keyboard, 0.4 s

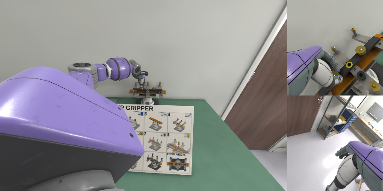R 460 41 -347, 0 100 0, 96 0 29, 96, tips 15 -12 123, 21 106 124, 4 106 125, -13 107 122. L -13 348 692, 1 100 3, -29 3 -96, 12, tips 21 -34 123, 23 -58 123, 7 -64 126, -10 -43 55. Base. Head 63 32. Camera 516, 0 52 85, 100 0 0

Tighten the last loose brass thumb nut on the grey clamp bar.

L> x1 thumb 13 27 13 index 2 -10 3 middle 1 -19 9
